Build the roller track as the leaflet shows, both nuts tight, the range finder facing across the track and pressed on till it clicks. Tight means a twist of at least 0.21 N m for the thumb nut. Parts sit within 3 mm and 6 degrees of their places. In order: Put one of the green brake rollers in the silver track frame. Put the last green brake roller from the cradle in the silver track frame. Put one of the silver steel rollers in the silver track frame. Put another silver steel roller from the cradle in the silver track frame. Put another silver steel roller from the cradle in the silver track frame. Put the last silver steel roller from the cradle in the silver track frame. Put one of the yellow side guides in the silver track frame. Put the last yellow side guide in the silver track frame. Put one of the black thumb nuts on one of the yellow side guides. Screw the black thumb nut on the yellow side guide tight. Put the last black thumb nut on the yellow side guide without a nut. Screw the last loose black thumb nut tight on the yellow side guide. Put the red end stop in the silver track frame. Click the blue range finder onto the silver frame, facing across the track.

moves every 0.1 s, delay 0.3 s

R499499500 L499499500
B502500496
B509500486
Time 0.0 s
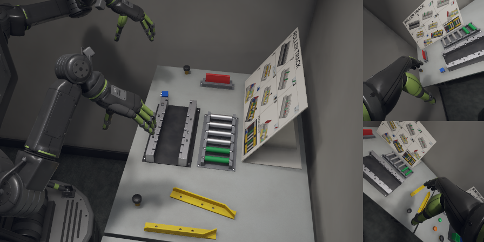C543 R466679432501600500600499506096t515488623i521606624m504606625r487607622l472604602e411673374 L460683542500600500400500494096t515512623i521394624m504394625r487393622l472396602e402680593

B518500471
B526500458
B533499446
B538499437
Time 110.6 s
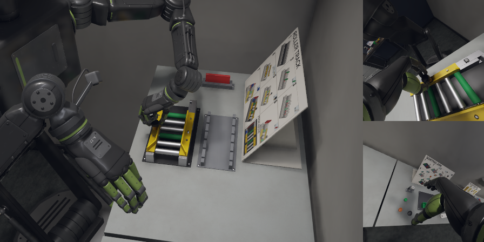C543 R467653364501600500588499452096t515488623i521606624m504606625r487607622l472604602e390647344 L479726484500600499598500478021t515471624i523434625m505435626r490457556l478458551e493656547

L500499501499546499500t501490497i500505499m501507497
L500499501500540500500t501488497m501508497e505491476
L500499501500529500500i499505499e505483480
L500499501500514499500t501487496
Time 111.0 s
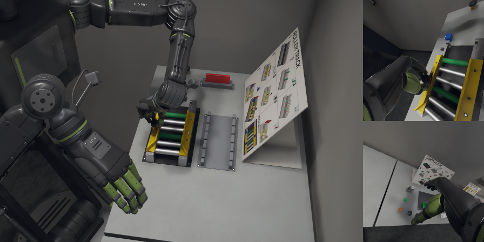C543 R467653364501600500588499452096t515488623i521606624m504606625r487607622l472604602e390647344 L479726484500600499557500418021t515471624i523434625m505435626r490457556l478458551e498656532

Lt502487496
L500499501500500500500
hold
hold
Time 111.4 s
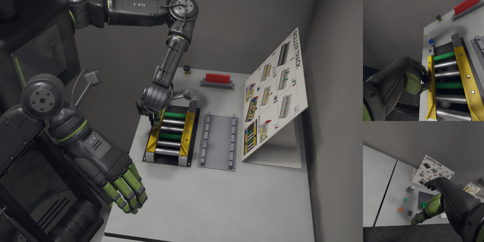C543 R467653364501600500588499452096t515488623i521606624m504606625r487607622l472604602e390647344 L479726484500600500525500403021t514471624i523435625m506435626r490457556l478458551e500652524

L500499501499498500500t501492498i500503499m500505498
L500499501499495500500t500499500i500501500m500501500
L500499501500485500500t500502500i500498500m500498500
L500499501500473500500t500504500i500496500m500496500
L500499501500461500500t501506500i500493500m500493499r500501501l500501501
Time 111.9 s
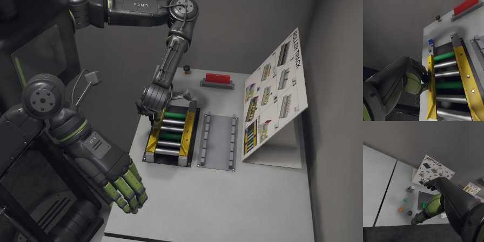C543 R467653364501600500588499452096t515488623i521606624m504606625r487607622l472604602e390647344 L479726483500600500525500403021t515471624i523435625m506435626r490457556l478458551e500652524

L500499501500454500500i500495500r500503503l500501504e496500526
L499500502500451500500i500498500m500497500r500502506l500501503
L499499502500451500500l501501506
L499499502500450500500t500501500m500501500r500500503l501501504
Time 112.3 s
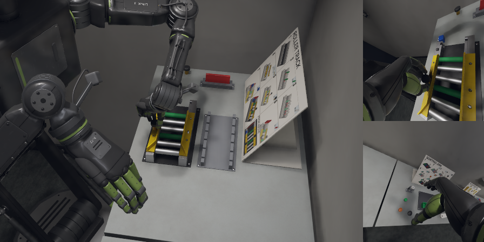C543 R467653364501600500588499452096t515488623i521606624m504606625r487607622l472604602e390647344 L479726484500600500558500418030t514475624i523431625m506430626r490458556l478459551e499653529

L499499501500450500500r500500502l501501504e485499541
L499500501499451500500r500500502l500500502
L499499501499451500500r500500502
L498499501500451500500r500500502l500500501e478494538
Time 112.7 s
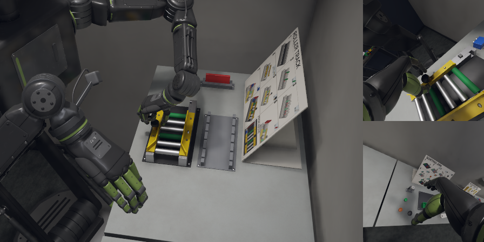C543 R467653364501600500588499452096t515488623i521606624m504606625r487607622l472604602e390647344 L479726484500600500598500479035t515478624i523428625m506427626r490460562l479460557e495654544

L498499501500451500500r500500502
L498499501500451499500
L498499501500452500500
L498499500499458500500
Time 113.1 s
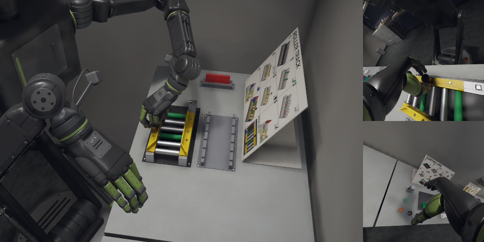C543 R467653364501600500588499452096t515488623i521606624m504606625r487607622l472604602e390647344 L479726484500600500586500551035t515478624i523428625m506428625r490460565l478461559e486652561

L498499500500465499500
L498499500500468500500
L497499500500469500500
L498499500500470500500
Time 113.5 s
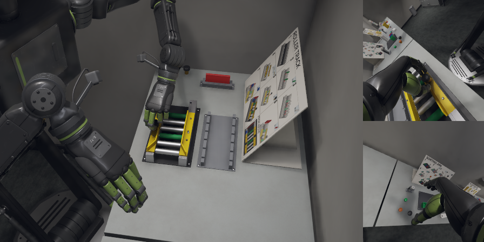C543 R467653365501600500588499452096t515488623i521606624m504606625r487607622l472604602e390647344 L479727485500600500533500594035t515478624i523428625m506428625r490460566l478461560e476650574

L499499499499479500500
hold
hold
hold
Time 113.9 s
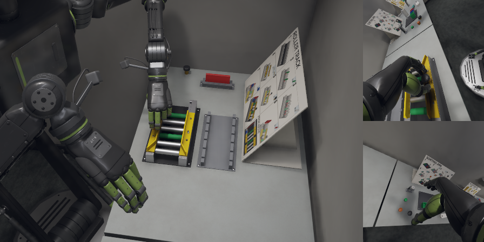C543 R468653364501600500588499452096t515488623i521606624m504606625r487607622l472604602e390647344 L479727485500600500487500599035t515478624i523428625m506428625r490460566l478461560e471649579

hold
hold
hold
L499499499
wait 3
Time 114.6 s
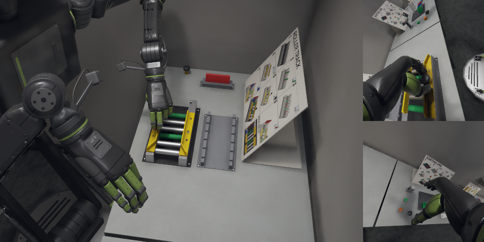C543 R468653364501600500588499452096t515488623i521606624m504606625r487607622l472604602e390647344 L479727485500600499480501598035t515478624i523428625m506428625r490460566l478461560e470649579

Lt500495500i500504500m500505500
hold
Li500504500m500505500
Lt500496500i500504500m500505500
Li500504500m500505500
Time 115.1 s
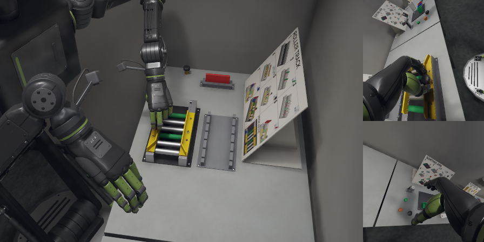C543 R468653364501600500588499452096t515488623i521606624m504606625r487607622l472604602e390647344 L479727484500600499480501598031t515476624i523430625m506431625r490460566l478461560e471650579

Lt500496500i500504500m500501500
L499499501500504500500i500501500m500502499
L499499501501515500500t501492498i500503499m500505498r500500498l501500498
L499499501500525500500t501491497r500500497
L499499500500530500500i499505499m500506498l501500497
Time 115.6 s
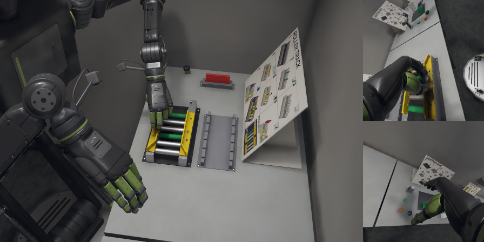C543 R468653364501600500588499452096t515488623i521606624m504606625r487607622l472604602e390647344 L479727484500600499480501598023t515473625i524435625m506435626r490460566l478461560e471650579

L499499500500532500500t500490497i499507498m500508497r500500497
L499498500499534500500t500490498r500500497l501500497
L499498500499540500500r500500497
L499498501499546500500t500489497r500500497l500500498
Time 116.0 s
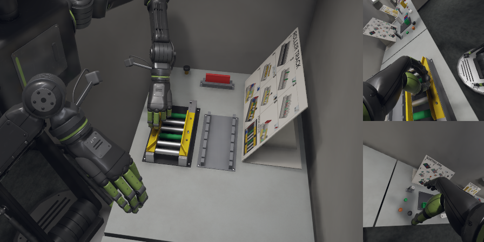C543 R468653364501600500588499452096t515488623i521606624m504606625r487607622l472604602e390647344 L479727484500600500511500599022t516471624i524434625m506434626r490460563l479461558e473649577

L499498500499549500500r500499497l500500498
L499498500499550499500t500488497i499507498m499508497l500500498
L500498500500550499500r500499498l500499498
L500498500500550500500t500487496m499509497
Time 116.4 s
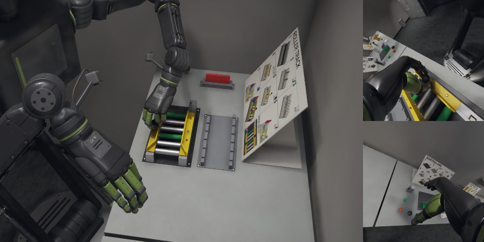C543 R467653364501600500588499452096t515488623i521606624m504606625r487607622l472604602e390647344 L479727484500600500565500576021t516471624i524435625m507435626r490460560l479461555e481652568

L500498500500549500500r499499499l500499499e520503457
L500498500500549499500t500487496i499508498l500499499
L500498500500549499500r500499499
L499498500500549499500r500499499l500499499e511499463
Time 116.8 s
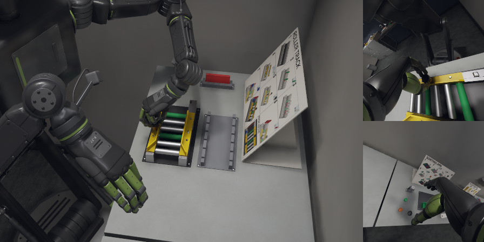C543 R467653364501600500588499452096t515488623i521606624m504606625r487607622l472604602e390647344 L479726484500600499599500511021t515471624i524435625m506435626r490459557l479460552e491656552

L499498500500549499500r500498499
L500498500500548500500
L500498500500542500500e505494475
L499498500500533499500e505485478
